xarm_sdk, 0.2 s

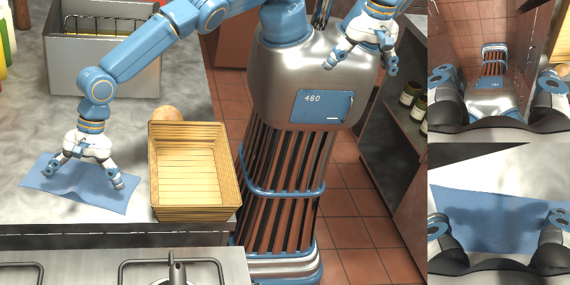R 494 -680 40, 31 -14 -94, -30 -95 4, 115, tips 0 -83 107, 15 81 112, -15 83 110. L 441 -78 338, 0 0 -100, 0 -100 0, 115, tips 0 72 116, 15 -71 117, -15 -71 117. Camera 1312 -578 825, -76 17 -63, 12 98 12
right.set_servo_cartesian([494.1, -679.8, 40.1, 177.4, -19.9, -16.8])
right.set_gripper_position(850)
right.move_thumb(0.0, -83.4, 107.3)
right.move_index(15.4, 80.6, 111.9)
right.move_middle(-15.1, 82.6, 109.6)
left.set_servo_cartesian([440.6, -78.2, 337.8, -180.0, 0.0, -0.1])
left.set_gripper_position(850)
left.move_thumb(0.0, 72.0, 115.6)
left.move_index(15.2, -70.6, 117.3)
left.move_middle(-15.2, -70.6, 117.3)

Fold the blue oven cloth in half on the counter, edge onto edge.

right.set_servo_cartesian([494.3, -675.7, 44.0, 177.4, -19.9, -16.7])
right.set_gripper_position(846)
right.move_thumb(0.0, -72.1, 114.7)
right.move_index(15.4, 76.7, 113.3)
right.move_middle(-15.1, 72.4, 116.0)
